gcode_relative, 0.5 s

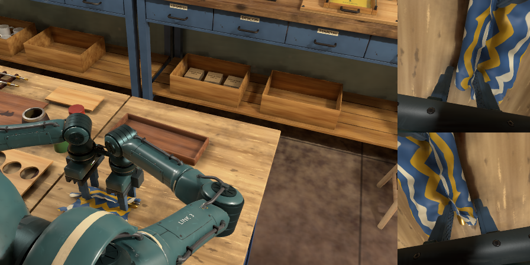R 451 -39 14, 0 1 -100, 100 0 0, 36. L 449 74 16, 0 0 -100, -100 0 0, 35. Base. Camera -148 -415 816, 74 23 -63, 33 -94 4

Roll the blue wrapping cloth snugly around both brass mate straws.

T1 G91 G1 X-1.8 Y0.0 Z-0.9 A0.0 B0.0 C0.0 S30.2
T2 G91 G1 X-2.0 Y-0.3 Z0.0 A0.0 B0.0 C0.0 S32.7
